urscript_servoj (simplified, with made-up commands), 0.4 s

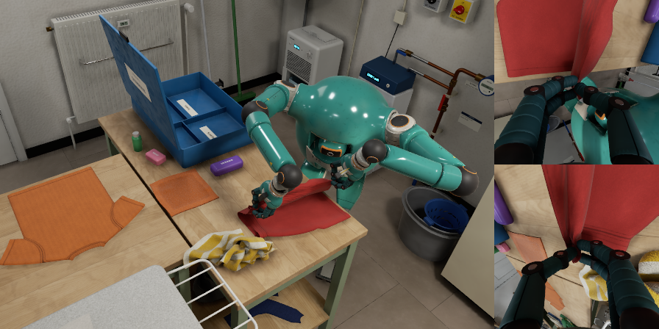R joints 140 32 -101 58 105 -108 -11, 594 -109 879, -11 -46 -88, 47 76 -45, 0, tips 0 -8 143, 12 8 144, -12 9 144. L joints 110 74 -50 122 -55 82 -41, 377 86 920, -24 -44 -87, -40 -77 50, 0, tips 0 5 142, 12 -6 144, -12 -6 144. Torso joints 305. Base. Camera 1546 273 1925, -70 -31 -64, -44 90 4
right: servoj([2.4392, 0.5666, -1.7610, 1.0089, 1.8335, -1.8923, -0.1904])
right: rq_move(255)
right: set_thumb([0.000, -0.008, 0.143])
right: set_index([0.012, 0.008, 0.144])
right: set_middle([-0.012, 0.009, 0.144])
left: servoj([1.9125, 1.2997, -0.8687, 2.1228, -0.9574, 1.4374, -0.7070])
left: rq_move(255)
left: set_thumb([0.000, 0.005, 0.142])
left: set_index([0.012, -0.006, 0.144])
left: set_middle([-0.012, -0.006, 0.144])
set_torso([0.305])
set_base([0.000, 0.000, 0.0000])

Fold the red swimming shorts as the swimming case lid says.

right: servoj([2.4269, 0.5198, -1.7687, 0.9438, 1.8201, -1.9055, -0.2173])
right: set_thumb([0.000, 0.017, 0.127])
right: set_index([0.012, -0.012, 0.134])
right: set_middle([-0.012, -0.011, 0.134])
left: servoj([1.8595, 1.3369, -0.8560, 2.1145, -0.9490, 1.4267, -0.7728])
left: set_thumb([0.000, -0.018, 0.127])
left: set_index([0.012, 0.012, 0.135])
left: set_middle([-0.012, 0.012, 0.134])
set_base([0.000, 0.000, 0.0001])
